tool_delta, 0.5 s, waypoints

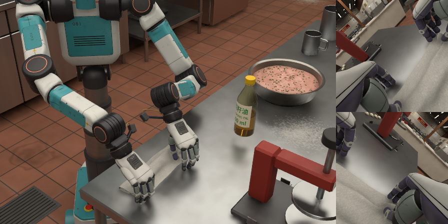R -71 899 938, -1 100 1, 79 2 -61, 20, tips 16 32 120, 21 67 123, 4 67 122, -13 63 120, -28 65 107. L 44 899 1079, 0 100 -1, -59 0 81, 40, tips 13 -22 120, 21 -76 123, 4 -78 123, -13 -77 119, -28 -78 107. Camera 914, 0 55 84, 100 -1 0

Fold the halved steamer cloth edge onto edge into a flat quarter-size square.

R499501506500500500509t499493502i500503500m500504501r500508500l501506500 L499502508498500500499t502503501i500500500m500507499r500500500l500500499
